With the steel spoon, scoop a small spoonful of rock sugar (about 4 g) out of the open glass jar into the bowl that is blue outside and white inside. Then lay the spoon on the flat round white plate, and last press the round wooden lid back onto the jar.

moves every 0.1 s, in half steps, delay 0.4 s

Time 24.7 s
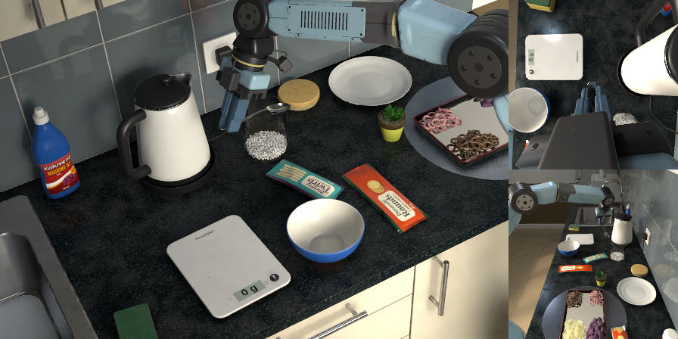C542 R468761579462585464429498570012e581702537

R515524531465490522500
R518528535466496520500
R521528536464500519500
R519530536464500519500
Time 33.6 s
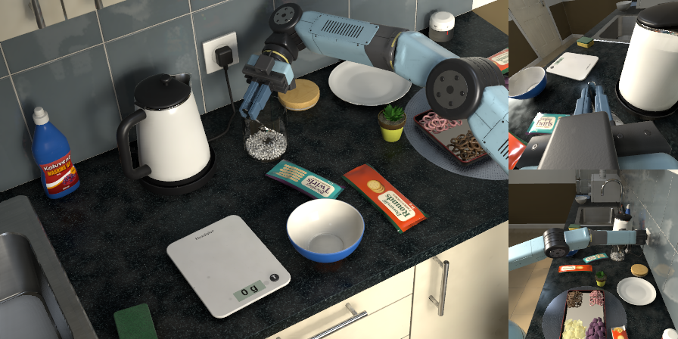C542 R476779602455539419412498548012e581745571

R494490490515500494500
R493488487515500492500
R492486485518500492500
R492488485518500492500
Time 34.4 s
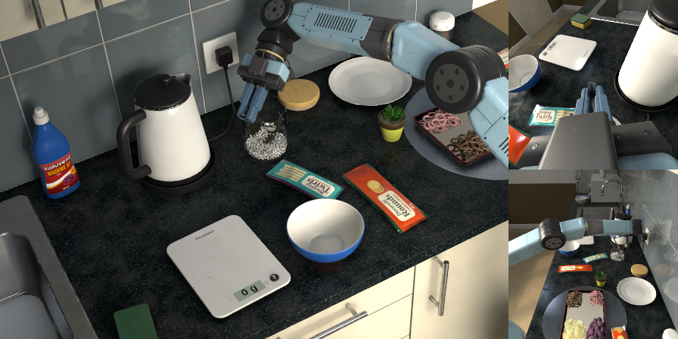C542 R474778598460559430412496547012e579734564

R492482485
R495484488504500497500
R497488489511500497500
R496492486517500493500
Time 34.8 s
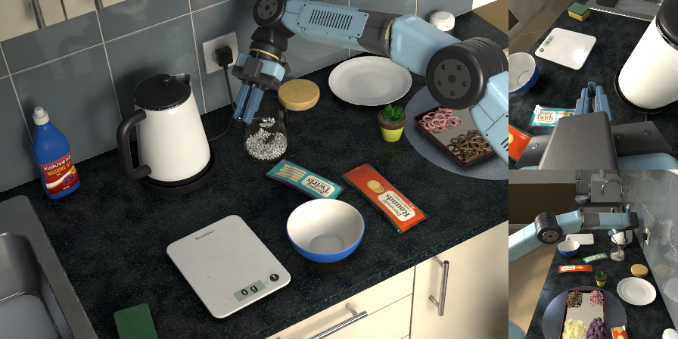C542 R473776595462565435412496547011e578728560

R496492486522500489500
R495488484525500488500
R499478486522500489500
R502468488515500492500
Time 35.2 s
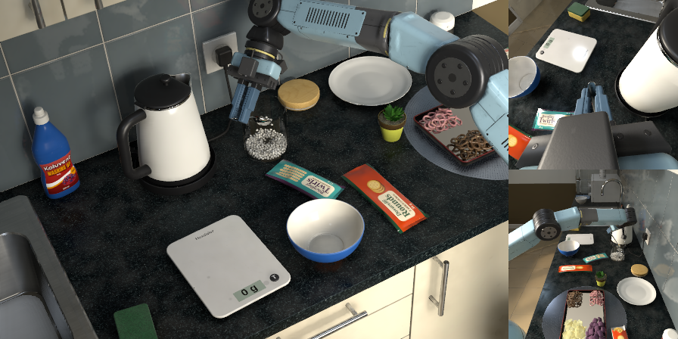C542 R471774592464570438412496547011e578724557

R503462490509500496500
R504460493505500498500
R505468496504500497500
R504478497
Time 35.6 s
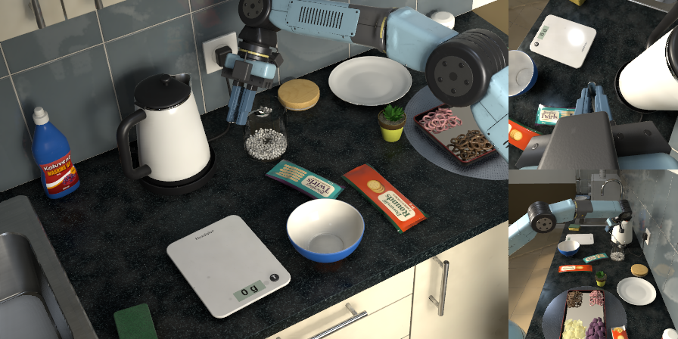C542 R470771589470581450411495546011e576717549

R501488498
hold
hold
hold
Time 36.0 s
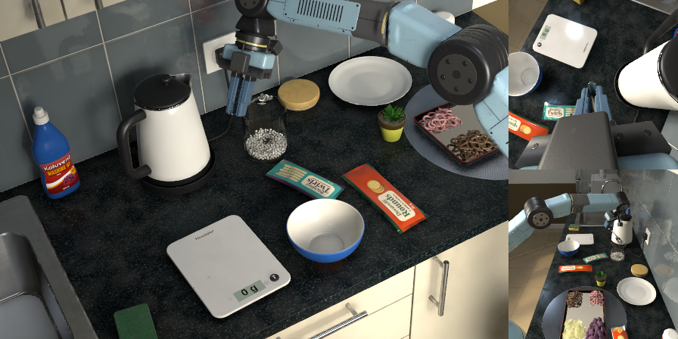C542 R471765587471583453411495546011e576715547

hold
R502500496504500500500
R502504488512502499500
R502508476517502498500
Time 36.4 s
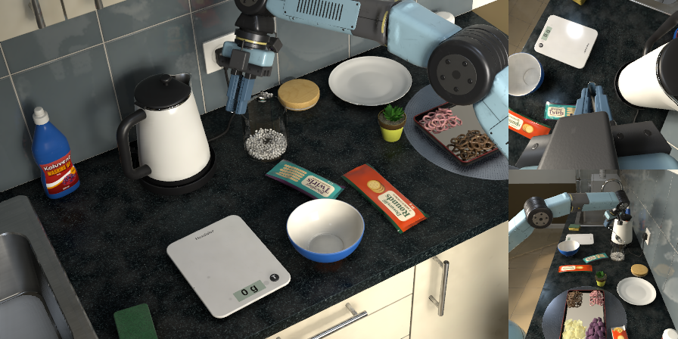C542 R471764587471583453411495546011e576715547

R504514468523502495500
R508522456530502491500
R513524443531502489500
R516528433528504490500
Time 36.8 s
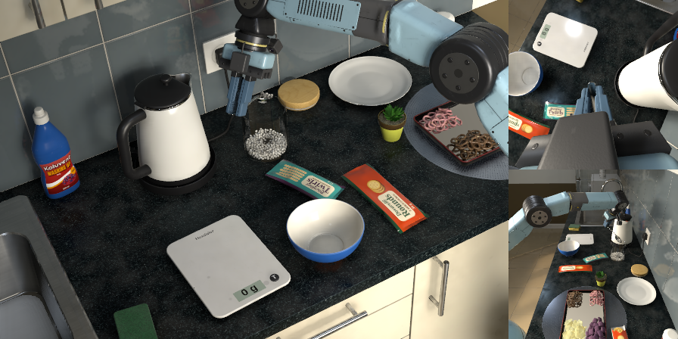C542 R471765585471586457412493546012e578710543

R519530426524504490500
R523528419522504489500
R526528414519504490500
R527524412514504492500
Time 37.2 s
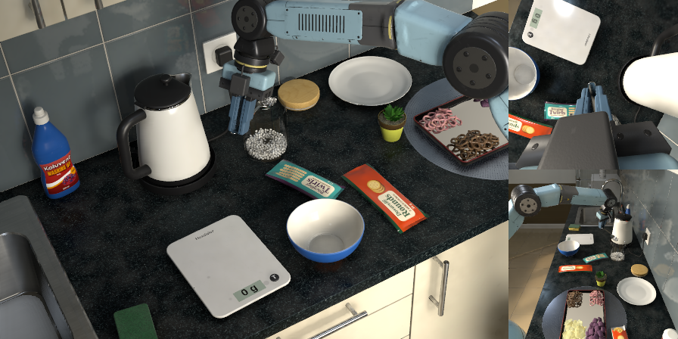C542 R473771575476594476412489546011e580697529

R528520411510504494500
R527518408506504497500
R528514406504504497500
R528514406502506496500
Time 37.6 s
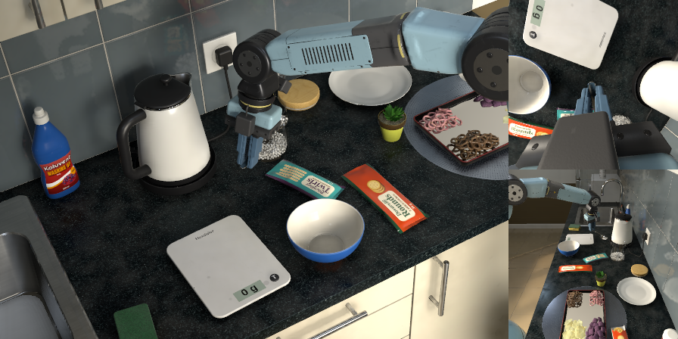C542 R478778557482598490412489547011e584687514

R528514406501506498500
R527514412503504499500
R526512419503504499500
R524512427
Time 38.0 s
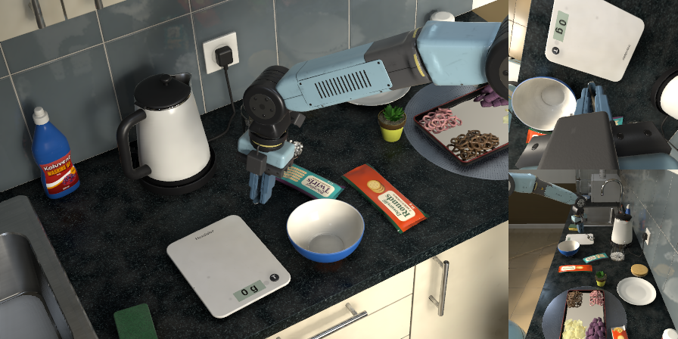C542 R483783538484599495414489549011e589681502

R523510433498502499500
R520504442495502502500
R516496450487502507500
R511486467479502514500
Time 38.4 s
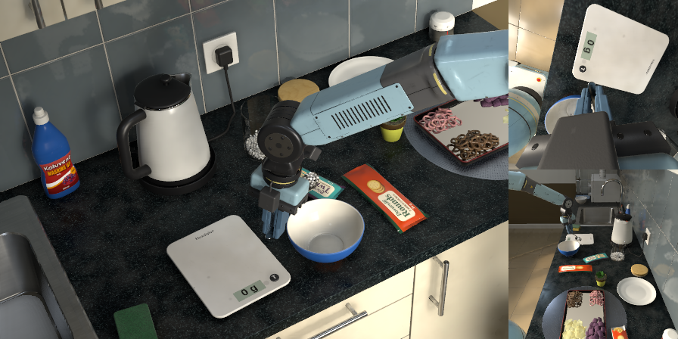C542 R489786519485599497416488552011e593676494

R508476481470500518500
R507470495461500522500
R508466507455500528500
R512460516454500530500
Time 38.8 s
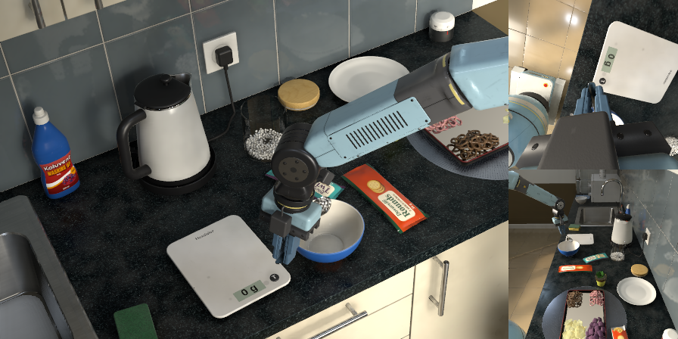C542 R492787507481598491417489554011e599674492

R513458523453500529500
R515460526453498529500
R519460533454498530500
R523460537454500530500
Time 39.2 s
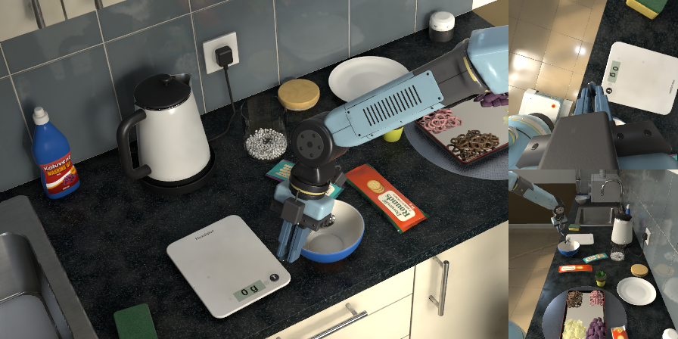C542 R494782506465587465419490558011e606673500

R525462543455500528500
R527462547455500528500
R531464548455500528500
R533468552457500529500
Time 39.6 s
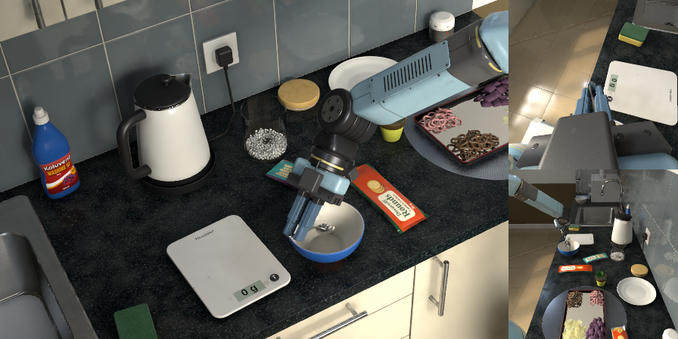C542 R498774512450562440420493560011e611674512

R530474553461500526500
R527480547465498522500
R522484535473498517500
R513486518
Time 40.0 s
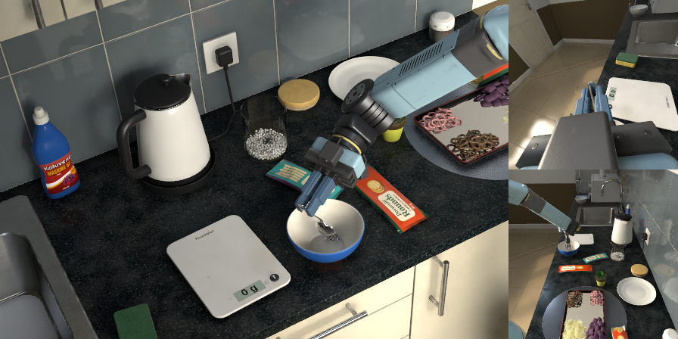C542 R503767521440529425421497562011e614679526

R504482502500500500500
R492474486513500493500
R486466479521500486500
R482460474532500479500
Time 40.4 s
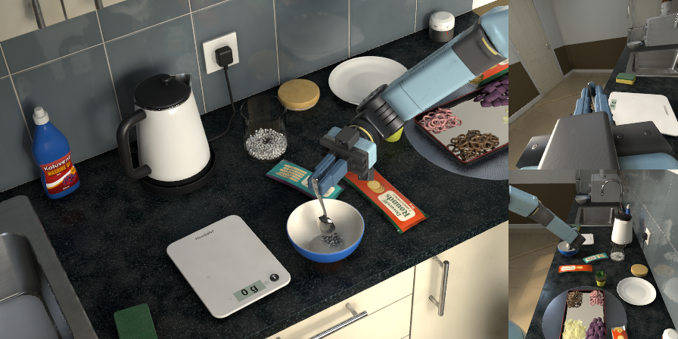C542 R509764530438503422421499562011e614685536

R482462479541500475500
R482472488547500473500
R485486503548502469500
R490502519552502467500
